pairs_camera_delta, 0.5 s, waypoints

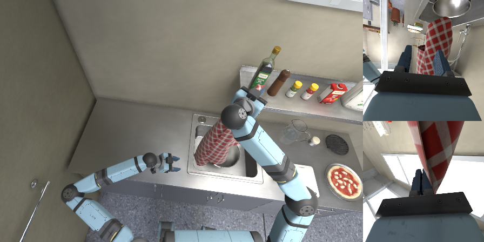R 271 -99 705, 65 -50 57, -73 -61 30, 2. L -27 246 1129, 79 25 56, -9 -85 52, 50. Camera 2255, 9 -52 -85

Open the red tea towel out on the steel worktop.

R: position x=+0 y=+0 z=+0 rotation rx=+0.0 ry=+0.0 rz=+0.1 grip=-2 | L: position x=+0 y=+0 z=+0
